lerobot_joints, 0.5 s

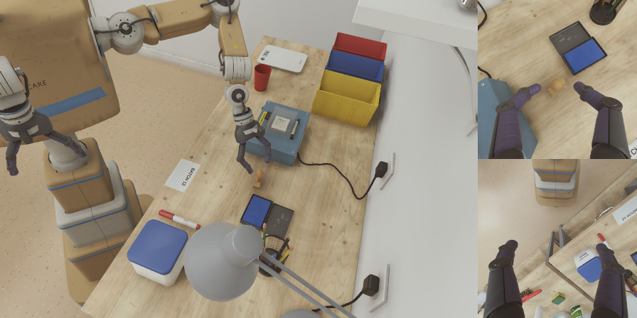R joints 128 -12 -94 90 -77 37 105, 283 23 1176, 0 0 -100, 0 100 0, 126, tips 0 -74 146, 0 74 147. L joints 45 101 -71 116 -33 -20 -157, 348 566 995, 54 14 -83, 24 -97 0, 53, tips 0 35 147, 0 -35 146. Torso joints 603. Camera 885 213 1779, -57 30 -77, 40 91 6
{"right_j1.pos": 128.2, "right_j2.pos": -12.2, "right_j3.pos": -93.6, "right_j4.pos": 89.7, "right_j5.pos": -77.2, "right_j6.pos": 37.0, "right_j7.pos": 105.0, "right_grip.pos": 100, "right_thumb_x.pos": 0.0, "right_thumb_y.pos": -74.4, "right_thumb_z.pos": 146.1, "right_index_x.pos": 0.0, "right_index_y.pos": 73.6, "right_index_z.pos": 146.7, "left_j1.pos": 44.7, "left_j2.pos": 100.7, "left_j3.pos": -70.6, "left_j4.pos": 115.9, "left_j5.pos": -32.7, "left_j6.pos": -19.7, "left_j7.pos": -156.7, "left_grip.pos": 42, "left_thumb_x.pos": 0.0, "left_thumb_y.pos": 35.2, "left_thumb_z.pos": 146.5, "left_index_x.pos": 0.0, "left_index_y.pos": -34.6, "left_index_z.pos": 146.2, "t1.pos": 603.5}

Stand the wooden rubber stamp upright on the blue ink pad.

{"right_j1.pos": 128.2, "right_j2.pos": -12.2, "right_j3.pos": -93.5, "right_j4.pos": 89.9, "right_j5.pos": -77.2, "right_j6.pos": 36.9, "right_j7.pos": 105.1, "right_grip.pos": 100, "right_thumb_x.pos": 0.0, "right_thumb_y.pos": -74.4, "right_thumb_z.pos": 146.1, "right_index_x.pos": 0.0, "right_index_y.pos": 73.6, "right_index_z.pos": 146.8, "left_j1.pos": 42.3, "left_j2.pos": 96.2, "left_j3.pos": -73.3, "left_j4.pos": 111.1, "left_j5.pos": -27.3, "left_j6.pos": -20.9, "left_j7.pos": -159.8, "left_grip.pos": 42, "left_thumb_x.pos": 0.0, "left_thumb_y.pos": 35.1, "left_thumb_z.pos": 146.5, "left_index_x.pos": 0.0, "left_index_y.pos": -34.9, "left_index_z.pos": 146.0, "t1.pos": 603.5}
